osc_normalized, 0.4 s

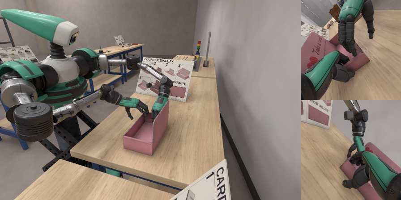R 466 48 59, 30 15 -94, 87 37 33, 72, tips 15 6 125, 21 97 124, 4 88 125, -13 88 122, -28 91 109. L 560 79 22, 0 -4 -100, 9 100 -4, 5, tips 14 -38 124, 21 -58 125, 4 -58 124, -12 -58 121, -28 -56 110. Base. Camera 771 -630 497, -30 85 -43, 95 32 -1

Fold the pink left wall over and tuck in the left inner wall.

[0.000, 0.000, 0.000, 0.000, 0.000, 0.000, -0.17, 0.000, 0.000, 0.000, -0.001, -0.051, -0.015, 0.000, 0.000, 0.000, 0.000, 0.000, 0.000, 0.000, 0.000, 0.000, 0.000, 0.000, 0.000, 0.000, 0.000, 0.000, 0.84, -0.011, 0.061, 0.015, 0.001, -0.043, 0.012, -0.004, -0.032, 0.012, 0.000, -0.008, 0.000, -0.005, -0.014, 0.001, 0.000, 0.000, 0.000]
